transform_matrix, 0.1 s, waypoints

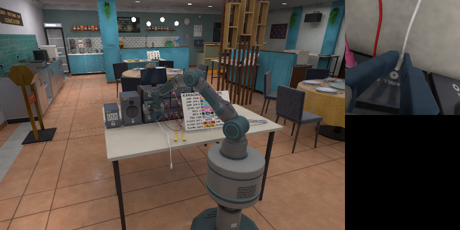R 610 419 846, 27 5 -96, -17 99 0, 9. Base. Camera -1010 593 1511, 92 -18 -36, -19 -98 -1
matrix: -0.947 -0.170 0.274 0.610 -0.164 0.985 0.045 0.419 -0.278 -0.002 -0.961 0.846; gripper: 0.009
base: 0.000 0.000 0.000

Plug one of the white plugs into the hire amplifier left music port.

matrix: -0.948 -0.171 0.270 0.616 -0.163 0.985 0.052 0.420 -0.275 0.005 -0.961 0.846; gripper: 0.006
base: 0.000 -0.001 0.000
